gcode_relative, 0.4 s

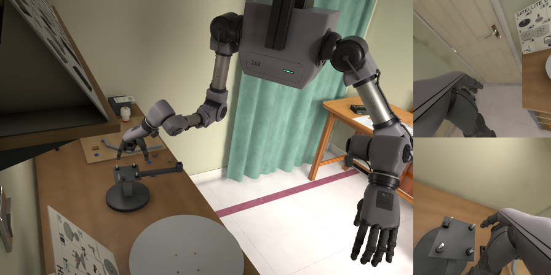R 401 -371 170, 0 0 -100, 50 -87 0, 62, tips 15 -4 125, 25 101 126, 5 44 74, -11 40 66, -27 37 59. L 461 420 306, 0 0 -100, -98 -20 0, 96, tips 15 12 123, 26 -105 124, 5 -106 125, -16 -106 122, -40 -102 103. Base. Camera 1124 346 857, -75 -42 -50, -53 84 9

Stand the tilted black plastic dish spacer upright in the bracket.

T1 G91 G1 X1.9 Y1.5 Z1.7 A-0.9 B-0.3 C2.3 S70.6
T1 M100 (thumb) -0.5 1.4 0.5
T1 M100 (index) 0.0 -2.6 0.5
